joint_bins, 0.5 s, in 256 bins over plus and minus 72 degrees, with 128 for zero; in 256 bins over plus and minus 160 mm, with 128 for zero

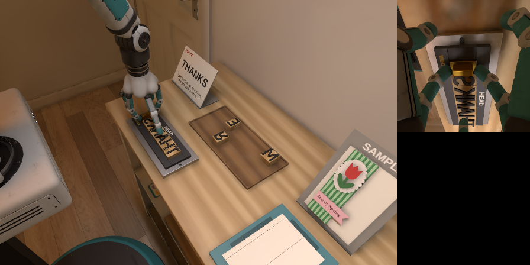R joints -25 32 122 3 28 83, 443 186 47, -4 1 -100, 48 -87 -2, 121, tips 0 -64 147, 74 -24 146, 15 19 151, -69 95 129, -25 -9 152. Torso joints 720. Base. Camera 208 -449 630, 39 57 -72, 81 -59 -2

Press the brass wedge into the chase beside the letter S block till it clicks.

128 128 128 128 128 128 222 128 119 128 128 128 128 130 133 127 128 128 128 123 127 127 128 128 128 128
